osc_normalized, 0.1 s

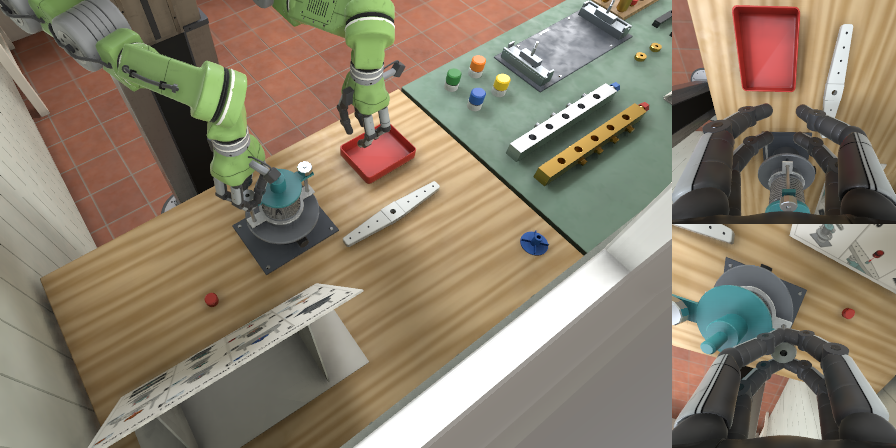R 512 -68 180, 0 0 -100, 36 -93 0, 0, tips 19 -4 144, 18 5 145, -18 4 144, -18 -6 145. L 503 211 171, 0 0 -100, 100 -1 0, 25, tips 18 20 147, 18 -21 147, -18 -21 147, -18 20 147. Base. Camera 1017 -221 901, -42 30 -85, 58 81 0

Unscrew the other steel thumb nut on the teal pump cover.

[0.000, 0.000, 0.000, 0.000, 0.000, 0.000, 1.00, 0.000, 0.000, 0.000, 0.000, 0.000, 0.000, 0.000, 0.000, 0.000, 0.000, 0.000, 0.000, 0.000, 0.000, 0.000, 0.000, 0.000, 0.000, 0.60, 0.000, 0.000, 0.000, 0.000, 0.000, 0.000, 0.000, 0.000, 0.000, 0.000, 0.000, 0.000, 0.000, 0.000, 0.000]
